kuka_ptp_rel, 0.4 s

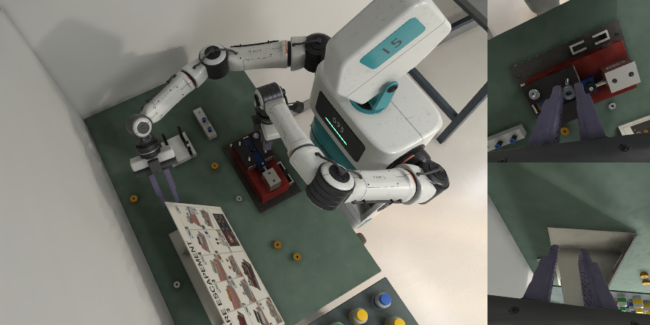R joints 86 31 -89 50 125 -71 109, 633 -141 927, 8 64 -77, -99 13 1, 30. L joints 117 -11 -96 92 -63 79 83, 288 -132 992, -1 0 -100, 27 96 0, 18. Torso joints 340. Base. Camera 633 356 2118, -20 -37 -91, -87 50 -1

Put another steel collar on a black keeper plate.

R: PTP_REL {A1 -3.94, A2 -2.19, A3 -0.67, A4 -3.95, A5 1.81, A6 4.58, A7 -2.85}
L: PTP_REL {A1 -1.82, A2 -1.19, A3 -2.31, A4 0.49, A5 -1.93, A6 -2.50, A7 0.91}
L: GRIP(0.0)
